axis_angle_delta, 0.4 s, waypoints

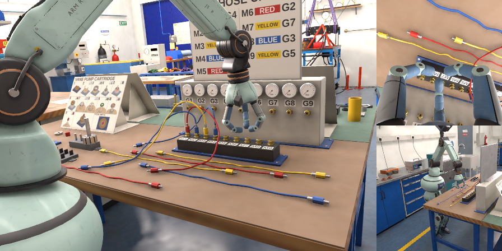R 490 -241 922, 9 -6 -99, 19 98 -4, 21, tips 0 -19 133, 16 9 132, -16 9 132. Base. Camera -315 -592 1179, 80 55 -25, 55 -83 -9

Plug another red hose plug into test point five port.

position: -2.3 -8.0 -8.4; rotation: -0.86 0.33 0.38 24.4; gripper: 2.2; thumb: 0.0 0.0 0.0; index: 0.0 0.0 0.0; middle: 0.0 0.0 0.0
